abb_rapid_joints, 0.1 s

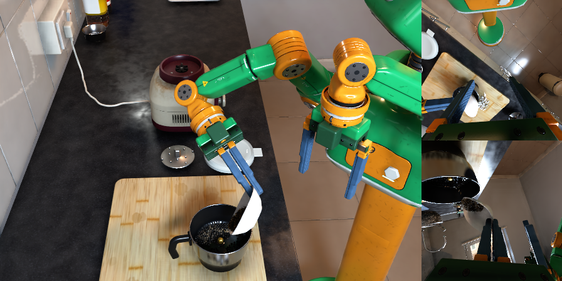R joints 141 -3 139 94 83 106 70, 404 -113 181, 23 90 -37, -86 36 36, 3. L joints 141 -12 -106 35 -39 115 -128, 330 -16 223, 0 0 -100, 0 100 0, 80. Torso joints 745. Camera 864 207 775, -56 -52 -65, -68 74 0
T_ROB_R: MoveAbsJ [140.9,-3.0,139.0,94.5,83.1,106.2,69.6], vmax, fine, tool0;
T_ROB_R: g_MoveTo 2.6;
T_ROB_L: MoveAbsJ [140.6,-12.2,-106.0,35.1,-38.8,115.1,-127.9], vmax, fine, tool0;
T_ROB_L: g_MoveTo 80.0;
Set_torso [745.0];

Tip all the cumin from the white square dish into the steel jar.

T_ROB_R: MoveAbsJ [140.8,-1.4,139.6,97.9,86.3,105.6,71.9], vmax, fine, tool0;
T_ROB_R: g_MoveTo 0.0;
T_ROB_L: MoveAbsJ [140.6,-12.2,-106.0,35.3,-38.7,115.1,-127.9], vmax, fine, tool0;
